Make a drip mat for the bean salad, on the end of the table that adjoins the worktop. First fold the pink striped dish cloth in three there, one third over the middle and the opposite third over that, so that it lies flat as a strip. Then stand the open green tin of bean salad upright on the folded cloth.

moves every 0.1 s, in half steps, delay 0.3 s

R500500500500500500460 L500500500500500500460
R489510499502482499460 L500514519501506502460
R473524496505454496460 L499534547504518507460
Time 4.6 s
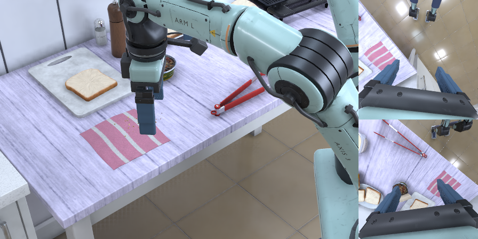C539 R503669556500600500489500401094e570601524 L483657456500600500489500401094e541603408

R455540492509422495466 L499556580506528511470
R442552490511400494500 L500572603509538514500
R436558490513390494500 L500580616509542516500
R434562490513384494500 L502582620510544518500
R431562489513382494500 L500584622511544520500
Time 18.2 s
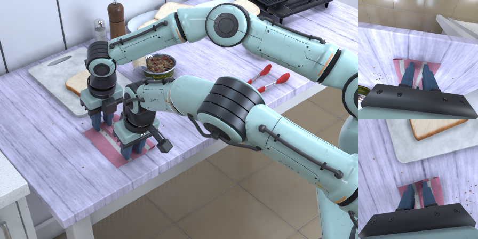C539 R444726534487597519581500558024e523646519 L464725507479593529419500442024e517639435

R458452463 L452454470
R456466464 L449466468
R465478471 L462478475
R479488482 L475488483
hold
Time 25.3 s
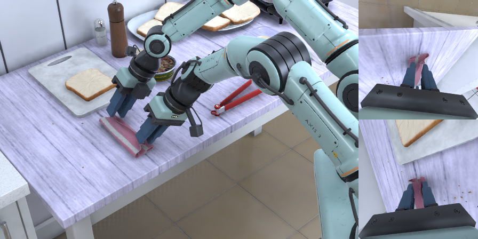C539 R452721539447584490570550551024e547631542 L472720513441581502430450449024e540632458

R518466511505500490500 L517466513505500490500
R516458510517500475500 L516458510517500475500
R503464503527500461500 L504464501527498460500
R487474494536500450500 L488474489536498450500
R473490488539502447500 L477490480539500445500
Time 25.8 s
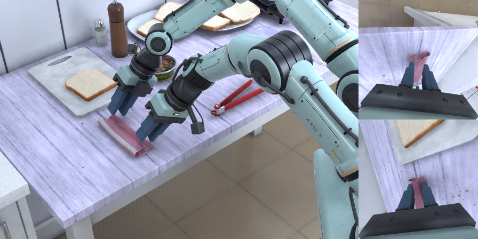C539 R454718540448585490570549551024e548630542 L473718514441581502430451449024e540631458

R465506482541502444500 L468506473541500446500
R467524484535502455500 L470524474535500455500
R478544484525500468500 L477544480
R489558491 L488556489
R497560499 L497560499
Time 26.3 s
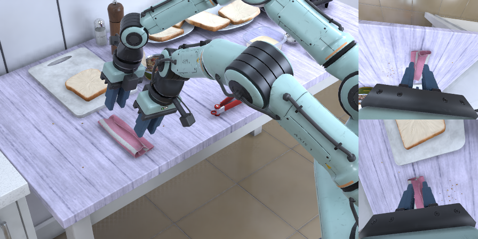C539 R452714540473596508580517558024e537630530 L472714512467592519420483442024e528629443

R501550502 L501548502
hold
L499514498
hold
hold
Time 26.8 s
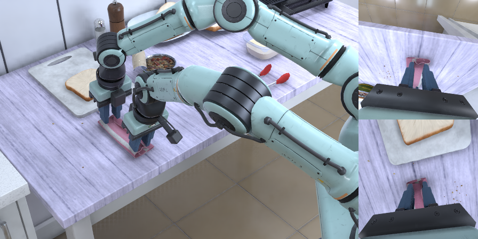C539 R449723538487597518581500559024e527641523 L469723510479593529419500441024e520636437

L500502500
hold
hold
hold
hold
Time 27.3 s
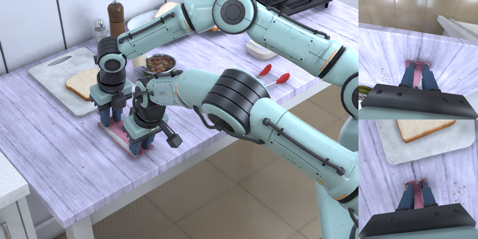C539 R449725538487597518581500559024e527641524 L469725510478593529419500441024e520637437

hold
hold
hold
hold
hold
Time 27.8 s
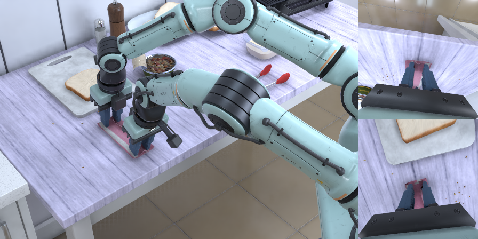C539 R449725538487597518581500559024e527641524 L469725510478593529419500441024e520637437

hold
hold
hold
hold
hold
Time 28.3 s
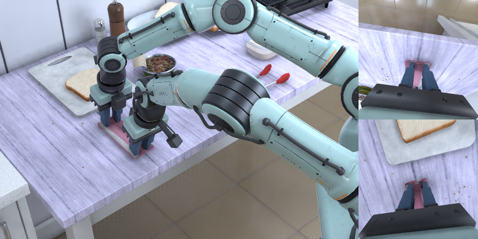C539 R449725538487597518581500559024e527641524 L469725510478593529419500441024e520637437

hold
hold
hold
hold
hold
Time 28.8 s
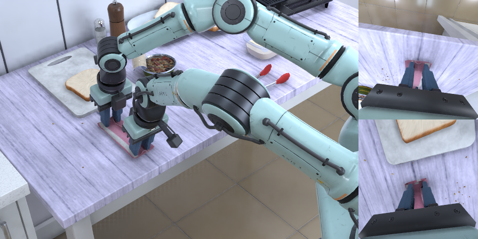C539 R449725538487597518581500559024e527641524 L469725510478593529419500441024e520637437

hold
hold
hold
hold
hold
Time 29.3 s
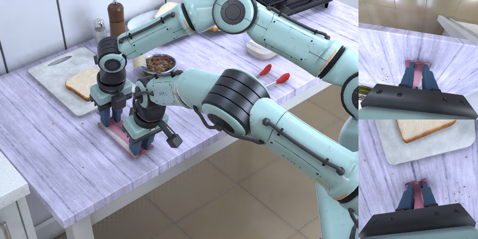C539 R449725538487597518581500559024e527641524 L469725510478593529419500441024e520637437

hold
hold
hold
hold
hold
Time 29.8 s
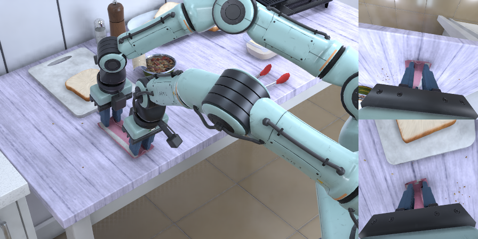C539 R449725538487597518581500559024e527641524 L469725510478593529419500441024e520637437

hold
hold
hold
hold
hold
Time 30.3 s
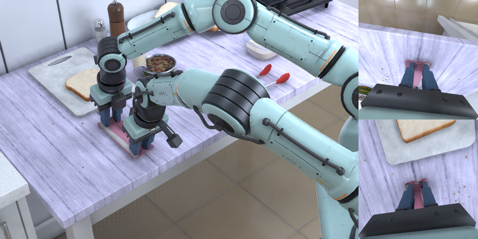C539 R449725538487597518581500559024e527641524 L469725510478593529419500441024e520637437

hold
hold
hold
hold
hold
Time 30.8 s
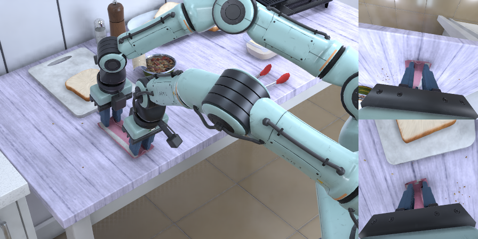C539 R449725538487597518581500559024e527641524 L469725510478593529419500441024e520637437

hold
hold
hold
hold
hold
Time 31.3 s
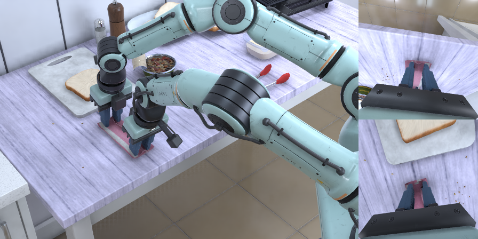C539 R449725538487597518581500559024e527641524 L469725510478593529419500441024e520637437

hold
hold
hold
hold
hold
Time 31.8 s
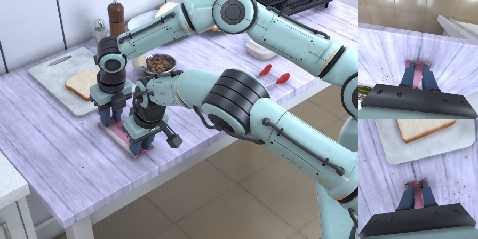C539 R449725538487597518581500559024e527641524 L469725510478593529419500441024e520637437

hold
hold
hold
hold
hold
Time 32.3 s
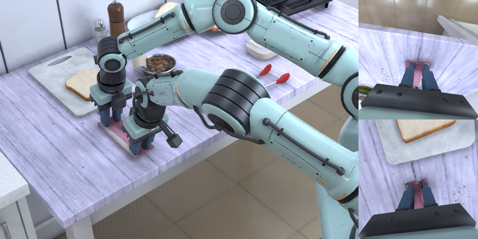C539 R449725538487597518581500559024e527641524 L469725510478593529419500441024e520637437

hold
hold
hold
hold
hold
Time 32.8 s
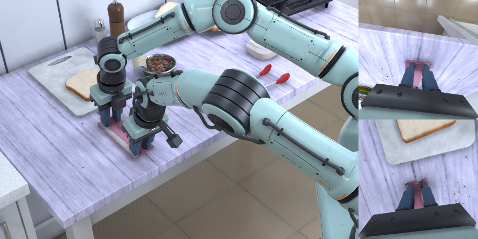C539 R449725538487597518581500559024e527641524 L469725510478593529419500441024e520637437

hold
hold
hold
hold
hold
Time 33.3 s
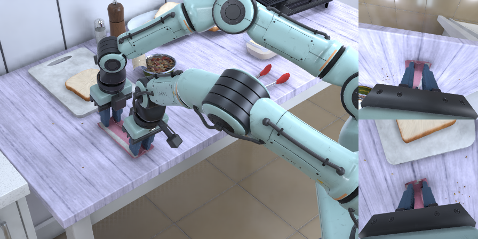C539 R449725538487597518581500559024e527641524 L469725510478593529419500441024e520637437

hold
hold
hold
hold
hold
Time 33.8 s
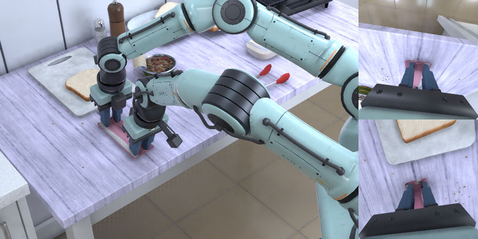C539 R449725538487597518581500559024e527641524 L469725510478593529419500441024e520637437

hold
hold
hold
hold
hold
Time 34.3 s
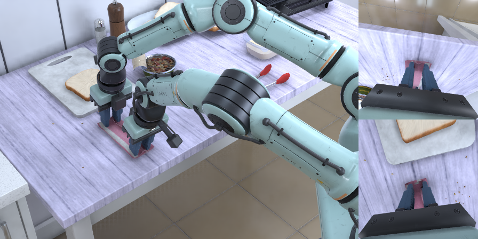C539 R449725538487597518581500559024e527641524 L469725510478593529419500441024e520637437

hold
hold
hold
hold
hold
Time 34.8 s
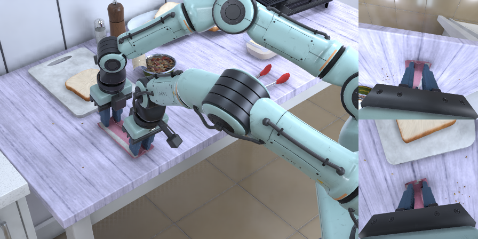C539 R449725538487597518581500559024e527641524 L469725510478593529419500441024e520637437

hold
hold
hold
hold
hold
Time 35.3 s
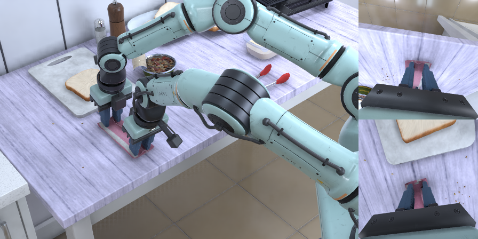C539 R449725538487597518581500559024e527641524 L469725510478593529419500441024e520637437

hold
hold
hold
hold
hold
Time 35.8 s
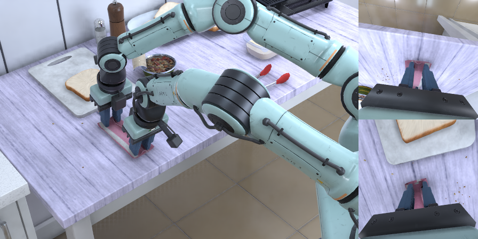C539 R449725538487597518581500559024e527641524 L469725510478593529419500441024e520637437

hold
hold
hold
hold
hold
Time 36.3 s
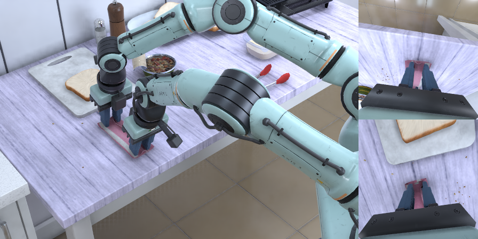C539 R449725538487597518581500559024e527641524 L469725510478593529419500441024e520637437

hold
R500490500495500497500 L503490501497500497500
R503482501491500492500 L503482501494500496500
R504476501483500487500 L505476503489500491500
R506478500477500482500 L503476503483500487500
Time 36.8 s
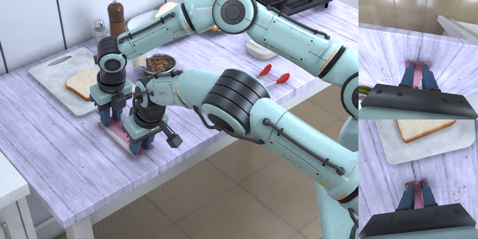C539 R449725538487597518581500559024e527641524 L469725510478593529419500441024e520637437

R506482500473500482500 L504480501480500484500
R506486498473500482500 L504484501480500484500
L504488501
R504494499489500491500
hold
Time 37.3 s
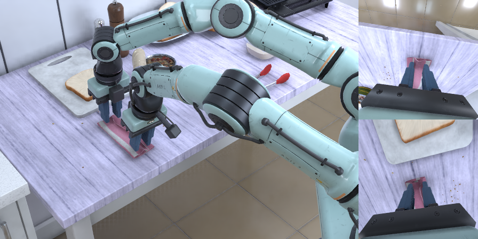C539 R450722538493599511581500559024e526646524 L470722510483596523419500441024e520639440

hold
hold
hold
hold
hold
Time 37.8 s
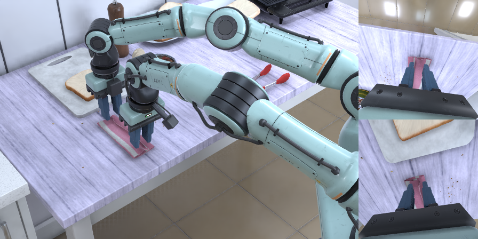C539 R450720538500600500581500559024e523652523 L470720510489598516419500441024e520642443

hold
hold
hold
hold
hold
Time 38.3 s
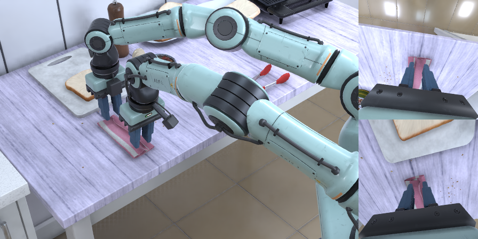C539 R450720538500600500581500559024e523652523 L470720510489598516419500441024e520642443

hold
hold
hold
hold
hold
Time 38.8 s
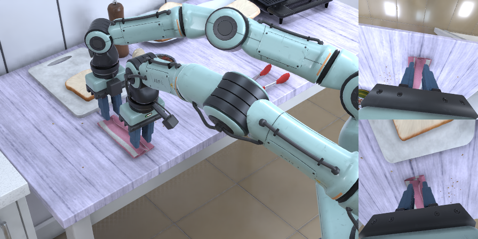C539 R450720538500600500581500559024e523652523 L470720510489598516419500441024e520642443

hold
hold
hold
hold
hold
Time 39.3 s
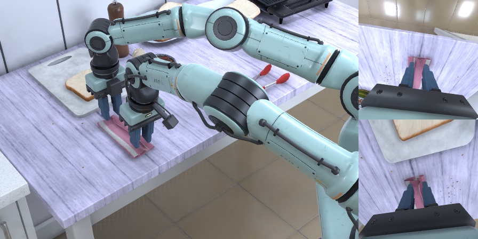C539 R450720538500600500581500559024e523652523 L470720510489598516419500441024e520642443

hold
hold
hold
hold
hold
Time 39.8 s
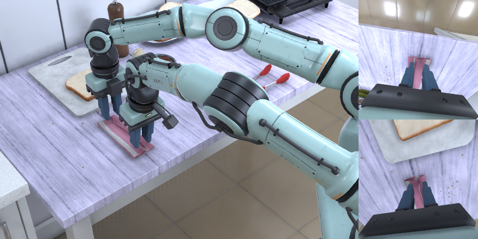C539 R450720538500600500581500559024e523652523 L470720510489598516419500441024e520642443

hold
hold
hold
hold
hold
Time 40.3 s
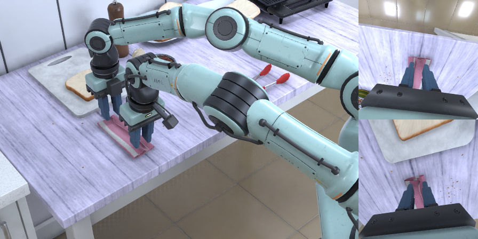C539 R450720538500600500581500559024e523652523 L470720510489598516419500441024e520642443

hold
hold
hold
hold
hold
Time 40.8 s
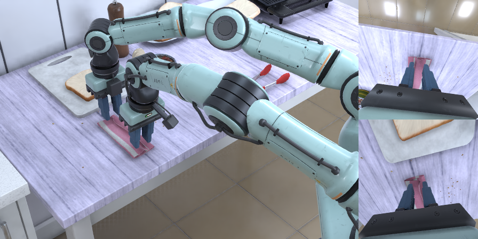C539 R450720538500600500581500559024e523652523 L470720510489598516419500441024e520642443

hold
hold
hold
hold
hold
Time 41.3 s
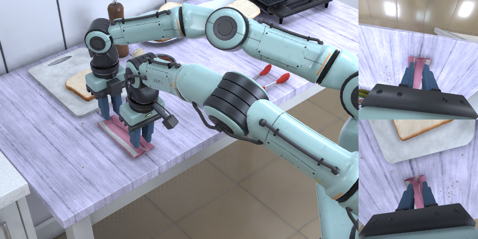C539 R450720538500600500581500559024e523652523 L470720510489598516419500441024e520642443

hold
hold
hold
hold
hold
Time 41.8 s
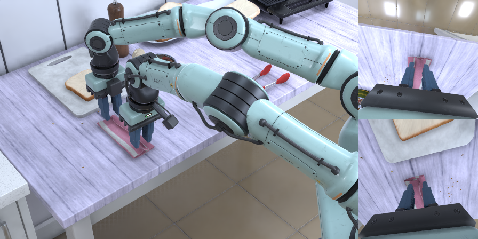C539 R450720538500600500581500559024e523652523 L470720510489598516419500441024e520642443

hold
hold
hold
hold
hold
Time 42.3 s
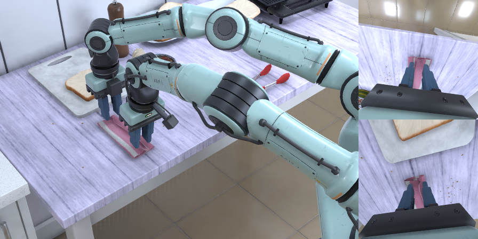C539 R450720538500600500581500559024e523652523 L470720510489598516419500441024e520642443

hold
hold
hold
hold
hold
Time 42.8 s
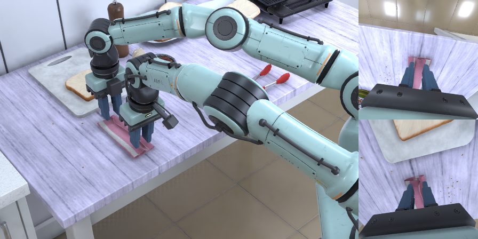C539 R450720538500600500581500559024e523652523 L470720510489598516419500441024e520642443

hold
hold
hold
hold
hold
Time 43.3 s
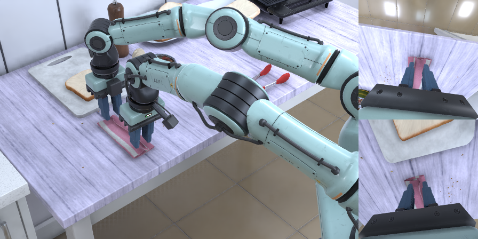C539 R450720538500600500581500559024e523652523 L470720510489598516419500441024e520642443

hold
hold
hold
hold
hold
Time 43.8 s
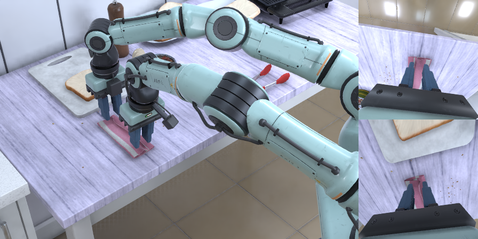C539 R450720538500600500581500559024e523652523 L470720510489598516419500441024e520642443

hold
hold
hold
R508512504 L505510509
R518520509 L508520516
